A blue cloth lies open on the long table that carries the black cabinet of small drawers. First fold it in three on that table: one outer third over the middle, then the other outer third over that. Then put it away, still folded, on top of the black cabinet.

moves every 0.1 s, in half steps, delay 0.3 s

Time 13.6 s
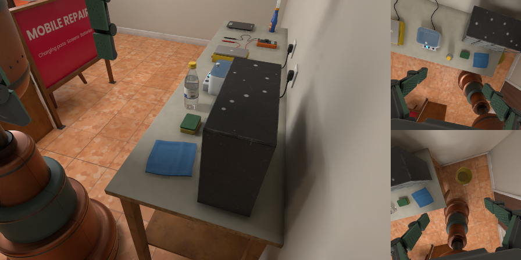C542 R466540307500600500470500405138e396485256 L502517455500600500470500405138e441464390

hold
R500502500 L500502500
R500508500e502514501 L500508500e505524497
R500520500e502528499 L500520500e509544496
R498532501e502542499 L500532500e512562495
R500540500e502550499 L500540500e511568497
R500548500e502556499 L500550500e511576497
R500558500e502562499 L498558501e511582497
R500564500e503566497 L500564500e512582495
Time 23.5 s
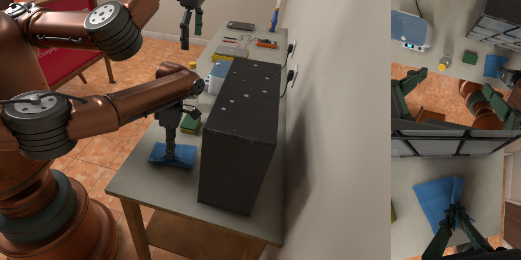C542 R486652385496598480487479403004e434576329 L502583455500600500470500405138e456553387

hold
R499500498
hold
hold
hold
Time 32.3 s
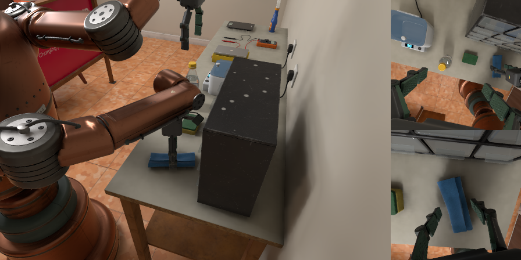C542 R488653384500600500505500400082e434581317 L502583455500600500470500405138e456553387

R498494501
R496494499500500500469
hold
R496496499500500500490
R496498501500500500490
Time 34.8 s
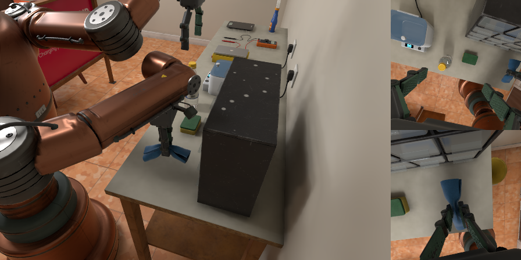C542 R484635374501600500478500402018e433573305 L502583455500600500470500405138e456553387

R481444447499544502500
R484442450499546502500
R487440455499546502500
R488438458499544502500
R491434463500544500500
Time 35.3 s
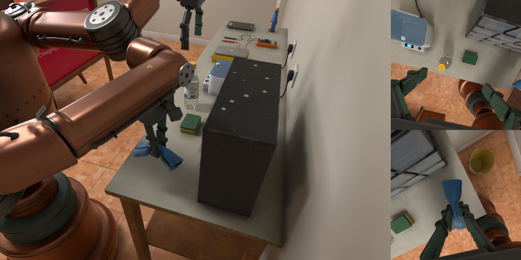C542 R479622361500600500445500416018e430567292 L502583455500600500470500405138e456553387

R495422464501544498500
R499412465501544496500e483436477
R504402468501544496500e482428483
R509396475503544497500e482424491
R513392483503544495500e481416501 Le500502500
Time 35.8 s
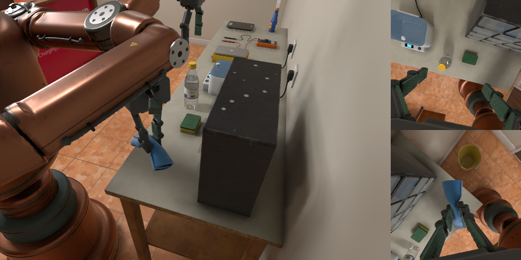C542 R477607352501600501419501441018e427560284 L502583455500600500470500405138e456553387

R518390488503544495500e480416507
R524390494503544495500
R530398497503544495500
R540412504504544493500
R554428514504544491500
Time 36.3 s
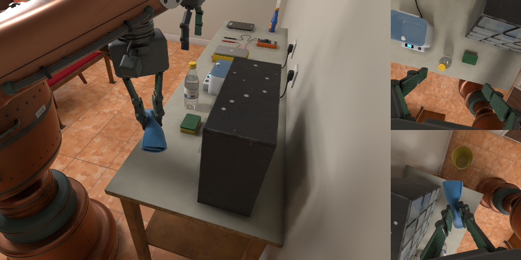C542 R480583347505600502404506473018e423542282 L502582455500600500470500405138e456553387

R578446527505538487500
R599466538509534482500
R614490546509528480500
R619508550510524478500
R617518549508522479500
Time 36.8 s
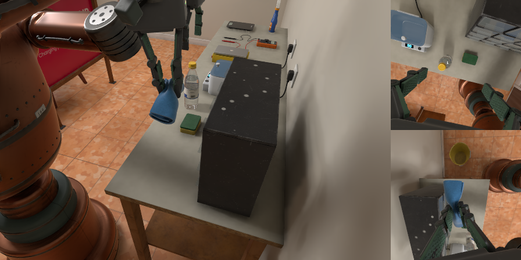C542 R493565350512599504401512506018e423530293 L502582455500600500470500405138e456553387

R610520547508522479500
R591526540507518481500
R569530530506514483500
R545538518
R527544509
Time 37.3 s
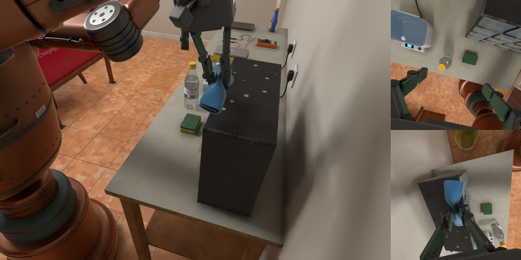C542 R518567361526596507406523526018e428532316 L502583455500600500470500405138e456553387

R514548504
R505546503
R500530500
hold
R499502498
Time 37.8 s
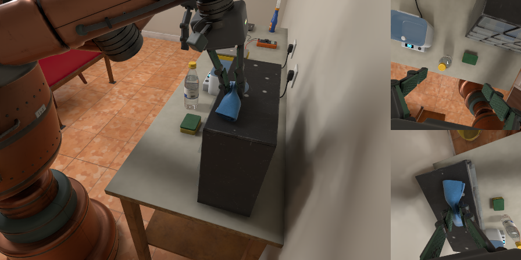C542 R527577364532594508409528531018e430537324 L502583455500600500470500405138e456553387

hold
hold
hold
R500498500500500500518
R500496500500500500533
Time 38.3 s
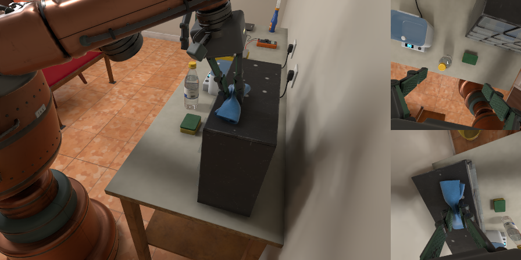C542 R527579364532594508409528531018e431539321 L502583455500600500470500405138e456553387

R502496501
R502494499500500500540
R502496499500500500538
R501496498500500500540
R500496500500500500536
R500492500500500500531
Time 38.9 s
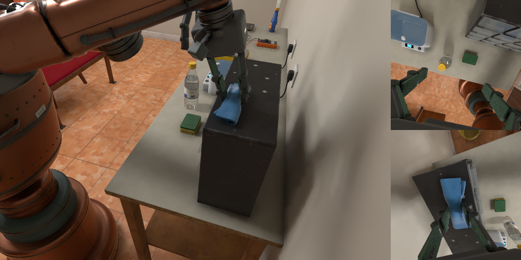C542 R527579364532594508409528531037e431539322 L502583455500600500470500405138e456553387

R492474498
R480452497500500500519
R465424493
R450410487500502500506
R432412474
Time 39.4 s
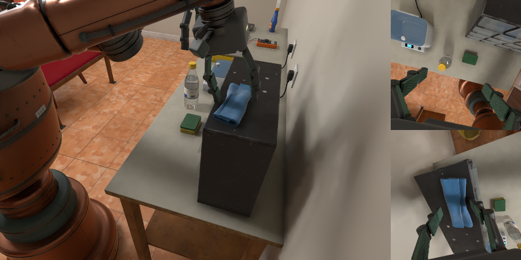C542 R527577364532594508409528531082e430538323 L502583455500600500470500405138e456553387

R418424464500500500505
R412438456
R416450457
R431460465
R448472476
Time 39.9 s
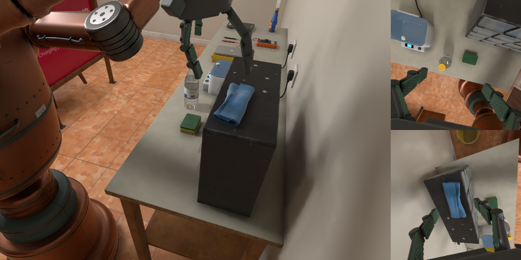C542 R515559360533594507410529532100e426528310 L502583455500600500470500405138e456553387

R471486486
hold
hold
hold
hold
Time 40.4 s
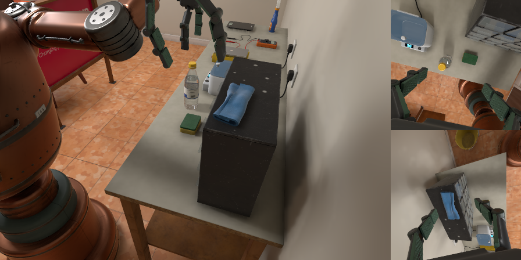C542 R501551353533594508410529531100e420523295 L502583455500600500470500405138e456553387

hold
R500498500
hold
hold
hold
hold
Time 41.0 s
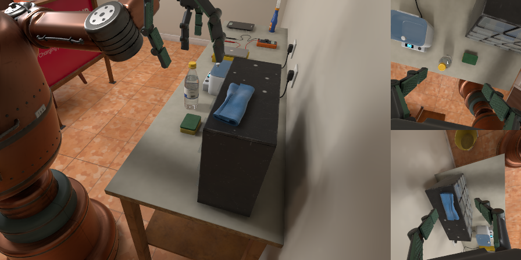C542 R501551353532594508409529531100e420523295 L502583455500600500470500405138e456553387

hold
hold
hold
hold
hold
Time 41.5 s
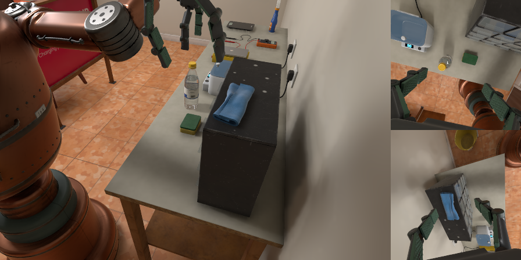C542 R501551353532594508409529531100e420523295 L502583455500600500470500405138e456553387

hold
hold
hold
hold
hold
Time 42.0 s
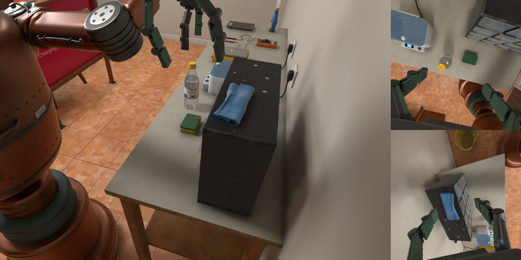C542 R501551353532594508409529531100e420523295 L502583455500600500470500405138e456553387

done
